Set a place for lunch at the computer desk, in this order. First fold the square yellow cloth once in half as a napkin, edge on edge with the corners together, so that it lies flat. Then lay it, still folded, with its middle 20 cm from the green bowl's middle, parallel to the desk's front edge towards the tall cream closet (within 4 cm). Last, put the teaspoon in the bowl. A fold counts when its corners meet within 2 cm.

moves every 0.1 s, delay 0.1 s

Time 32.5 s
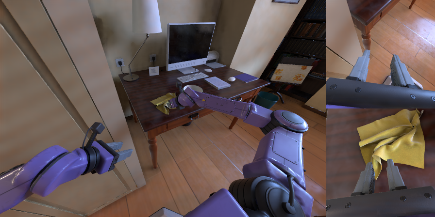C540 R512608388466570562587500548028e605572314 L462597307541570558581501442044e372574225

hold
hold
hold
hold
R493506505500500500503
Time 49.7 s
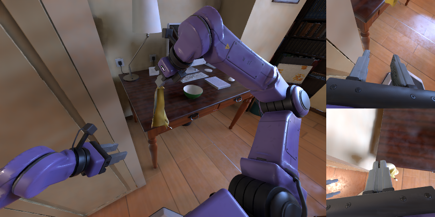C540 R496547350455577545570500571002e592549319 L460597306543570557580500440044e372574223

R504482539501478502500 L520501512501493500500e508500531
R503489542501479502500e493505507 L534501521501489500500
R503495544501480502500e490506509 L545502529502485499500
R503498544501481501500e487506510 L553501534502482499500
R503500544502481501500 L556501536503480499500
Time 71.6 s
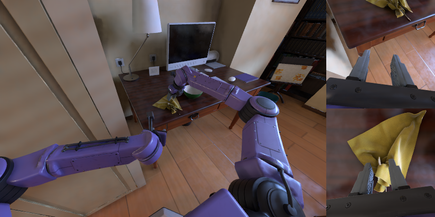C540 R512605405476591535582500557034e586565327 L495606337512564576599500484044e408568271

hold
hold
hold
hold
R498508504499501499492
R496516508497502498485
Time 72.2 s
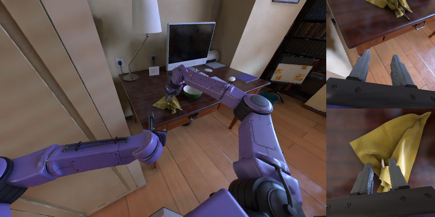C540 R510605406477591533582500557029e582564329 L495606337512564576599500484044e407568271

R495523510496503498500
R495525510496503497500
R497524506
R499521502498501498500
R502519499
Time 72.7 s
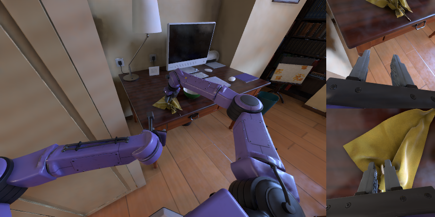C540 R508614409481594530584500555019e576566332 L495606337512564576599500484044e407568271

R503517496
R504515494499500500500
R505512493
R505511492
R505509492
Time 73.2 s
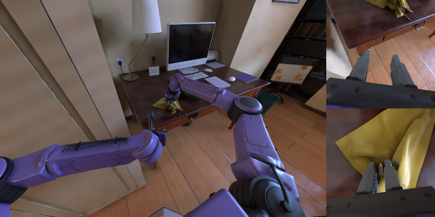C540 R509620407481594529584500554019e578568331 L495606337512564576599500484044e407568271

R504506494
R503503496
hold
R500501499
hold
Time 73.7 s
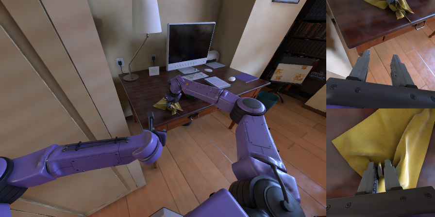C540 R511621406481594529584500554019e580568331 L495606337512564576599500484044e407568271

R500500500500500500491
R500500500500500500491
R500500500500500500495
R500500500500500500495
hold
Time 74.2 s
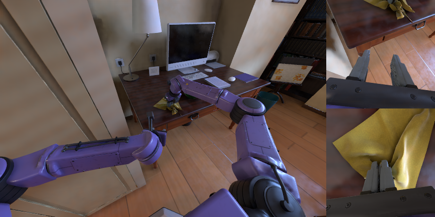C540 R511621406481594529584500554007e580568331 L495606337512564576599500484044e407568271

hold
hold
hold
hold
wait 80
R495498497498502499500 L500501511500498500503
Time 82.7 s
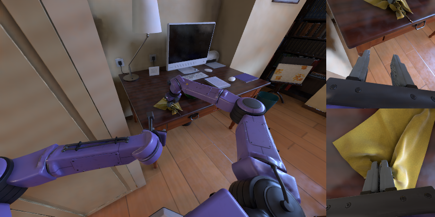C540 R511621406481594529584500554007e580568331 L495606337512564576599500484044e407568271

R491496494497505498500 L500503521501496500494
R486496491496507497500 L499505533502494500500
R483497489496510498500 L499506538503492500488
R481498488496511498500 L498505541504492500500
R480499487496512498500 L499505542504491500497
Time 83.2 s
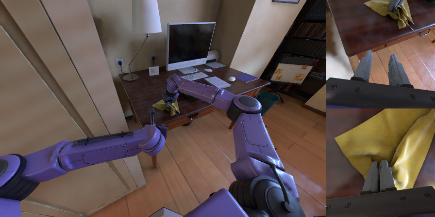C540 R506620403486596526588500548007e577567332 L494608346507562578600500491035e411569273

R478499487496512498500 L499505543504491500500
R479500487496512498500 L498506543504491500500
R480500488496511498500 L498505539504492500500
R484500489497510499500 L498504533504494500500
R489500492 L499503522
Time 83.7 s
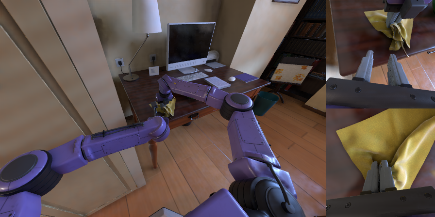C540 R499620398492597523594500533007e569565333 L494610363498558581600500502032e421572277

L500502511502498500503
R497500498499501500500
L500500501500499500497
L499499500500500500500
hold
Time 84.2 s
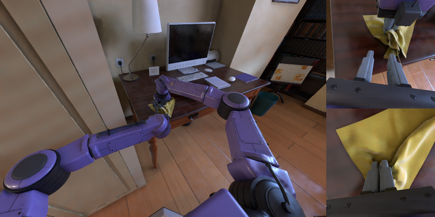C540 R496620397493597521596500529007e567565334 L494611367496557582600500505030e424573278

L500499500
hold
hold
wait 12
R500499500500497500500 L502504507500501500495
R499499500500494500500 L505508514501503500491
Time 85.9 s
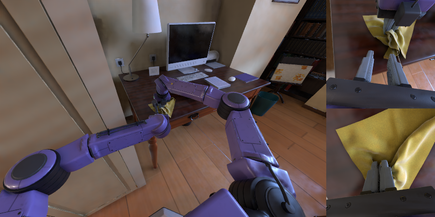C540 R496620397493597521596500529007e567565334 L494610367496557582600500505029e424573278

R499499500500492500500 L508512520501504500500
R499500500500492500500 L510514522502505500500
R499500499500494500500 L509514520501505500500
L507514517501504500500
L506513513
